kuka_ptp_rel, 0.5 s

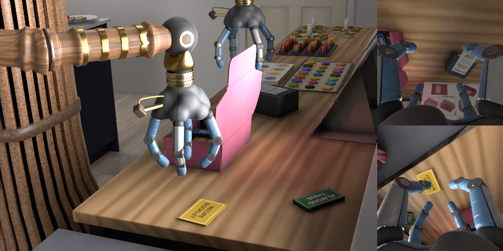R joints 66 70 -102 115 67 -88 -55, 577 -314 922, -1 0 -100, -27 96 0, 68, tips 0 -44 179, 44 0 179, 0 44 179, -44 0 178. L joints 73 70 -94 127 71 -99 8, 522 323 1006, 0 0 -100, -71 71 0, 152, tips 0 86 179, 87 0 178, 0 -86 179, -86 0 179. Torso joints 418. Base. Camera 1049 -1338 1411, -38 86 -34, 92 39 -5

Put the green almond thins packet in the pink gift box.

R: PTP_REL {A1 -8.42, A2 -0.24, A3 4.57, A4 -13.13, A5 1.96, A6 0.84, A7 -1.69}
R: GRIP(68.1)
L: PTP_REL {A1 0.08, A2 -0.04, A3 -0.09, A4 0.08, A5 -0.09, A6 0.04, A7 0.01}
L: GRIP(152.4)
SET_torso({t1 0.8})
